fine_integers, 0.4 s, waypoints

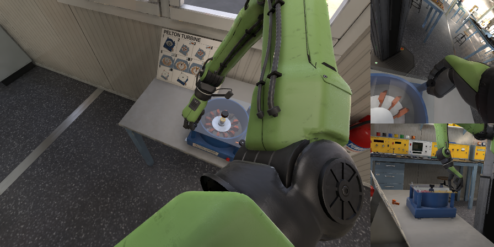R 372 -294 175, 5 -9 -99, -14 98 -10, 18, tips 14 30 124, 24 63 125, 6 63 125, -11 43 55. Base. Head -37 57. Camera 107 -42 747, 43 -33 -84, -61 -80 0
37201,-29399,17549,-2284,30911,-1511,1758,1381,3022,12371,2384,6275,12542,566,6285,12518,-1072,4289,5537,0,0,0,-6508,10005

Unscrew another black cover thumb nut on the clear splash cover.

37209,-29377,17605,-3248,30883,-1457,341,1475,3411,12274,2332,5960,12488,566,5931,12414,-1023,4250,5569,2,0,2,-6503,10004
